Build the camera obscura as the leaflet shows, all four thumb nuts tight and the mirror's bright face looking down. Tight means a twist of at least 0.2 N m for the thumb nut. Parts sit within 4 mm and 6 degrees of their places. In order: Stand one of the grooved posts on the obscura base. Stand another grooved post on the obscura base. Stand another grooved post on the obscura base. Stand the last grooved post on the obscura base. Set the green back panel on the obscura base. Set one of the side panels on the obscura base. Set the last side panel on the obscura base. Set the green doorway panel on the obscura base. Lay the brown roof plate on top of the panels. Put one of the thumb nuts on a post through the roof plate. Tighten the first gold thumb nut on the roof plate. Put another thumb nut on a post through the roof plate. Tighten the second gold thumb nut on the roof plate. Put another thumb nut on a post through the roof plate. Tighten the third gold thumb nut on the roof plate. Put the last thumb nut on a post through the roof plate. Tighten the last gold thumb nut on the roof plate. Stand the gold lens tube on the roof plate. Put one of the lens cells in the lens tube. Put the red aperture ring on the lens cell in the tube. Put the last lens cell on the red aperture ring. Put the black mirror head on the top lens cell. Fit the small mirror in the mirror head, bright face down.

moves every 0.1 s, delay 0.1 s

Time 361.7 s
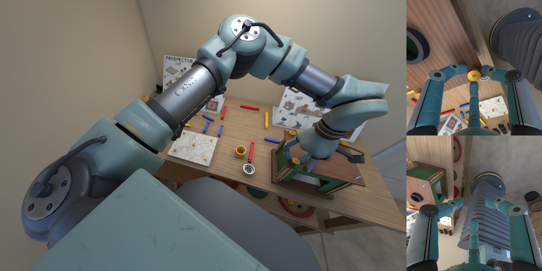C550 R633574234476596517442500418049t500467647i528516647m472516646e612505163 L582609309500600499487499401033t500524646i521488647m479488647e517530331 E535550

L498499500501425500500
L498499500501425500500
L498498500500426500500
L498498500500426500500
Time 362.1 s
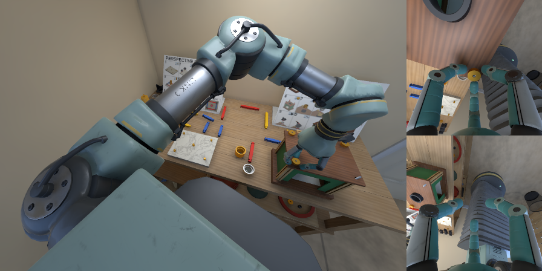C550 R633574234476596517442500418049t500467647i528516647m472516646e612505163 L582609309500600500556500417033t500524646i521488647m479488647e517531331 E535550

L498498500500426500500
L499499499500425500500
L499499499500425500500
L499499499500425500500
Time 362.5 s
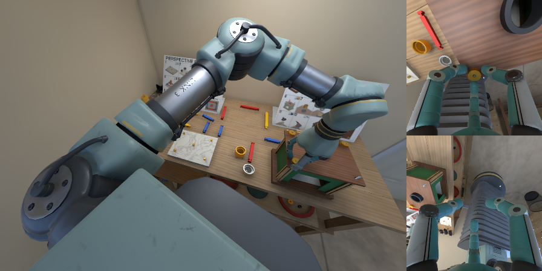C550 R633574234476596517442500418049t500467647i528516647m472516646e612505163 L582609309500600500600500496033t500524646i521488647m479488647e517531332 E535550

L498498500500425500500
L498498500500425500500e501508502
L498498500500425500500
L498499499500426500500
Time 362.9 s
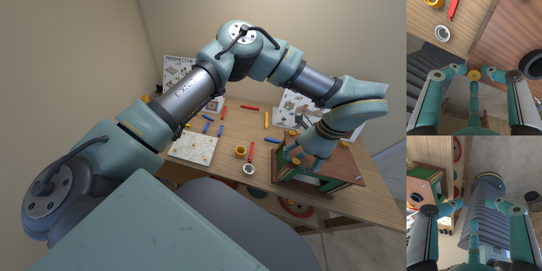C550 R633574234476596517442500418049t500467647i528516647m472516646e612505163 L582609309500600500570500572033t500524646i521488647m479488647e517533332 E535550

L499499499500426500500
L499500499500426500500
L498500499500425500500
L498499500500425500500
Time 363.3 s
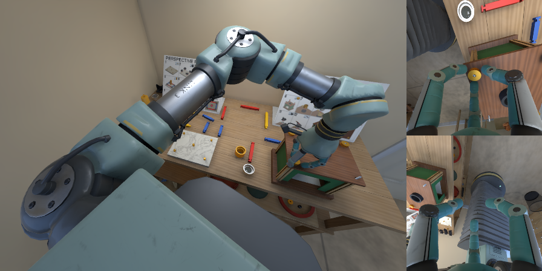C550 R633574234476596517442500418049t500467647i528516647m472516646e612505163 L582609309500600500494500600033t500524646i521488647m479488647e517535333 E535550

L498498500500425500500
L498498500500425500500
L498499500500429500500t500496500i495502500m504502500
L499499500500449500500t500495500m505503500
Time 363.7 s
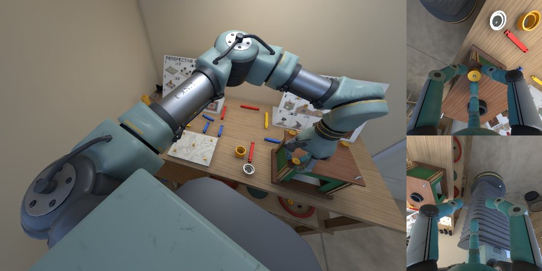C550 R633574234476596517442500418049t500467647i528516647m472516646e612505163 L582609309500600500429500570033t500524646i521488647m479488647e517537334 E535550

L498499500500471500500i495503500
Lt500495500i495503500m505503500
Lt500499499i497502498m503502498
Lt500496498i493504496m507505496
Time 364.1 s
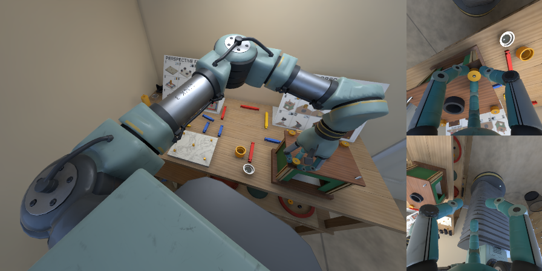C550 R633574234476596517442500418049t500467647i528516647m472516646e612505163 L582609309500600500402500522023t500519647i517491647m483490647e517538334 E535550

Lt500495497i491505495m509506495
hold
Li492504496m508505496
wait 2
L498498499500525500500
L498498499500550500500
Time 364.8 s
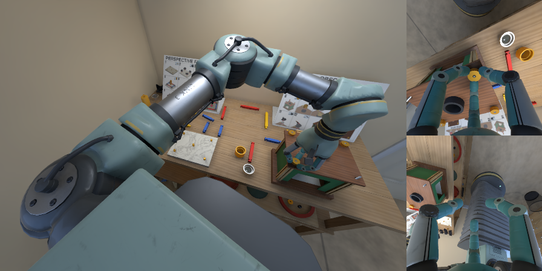C550 R633574234476596517442500418049t500467647i528516647m472516646e612505163 L582609309500600500402500522021t500518646i515491646m484490646e516538334 E535550

L498498499500571500500
L498498499500578500500
L499498499500580500500t500494498i493506496m510504496
L499498499500580500500t500493497i492507495m511505494
